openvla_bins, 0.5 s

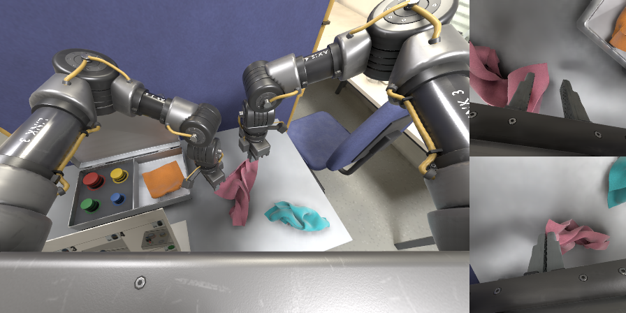R 58 4 622, 0 55 83, 45 74 -49, 2. L -81 95 646, 0 55 83, -62 -65 43, 40. Base. Head 0 56. Camera 671, 0 -56 -83

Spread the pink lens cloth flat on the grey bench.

128 128 128 128 128 128 0 135 138 143 127 111 104 93 128 128 128 128 128
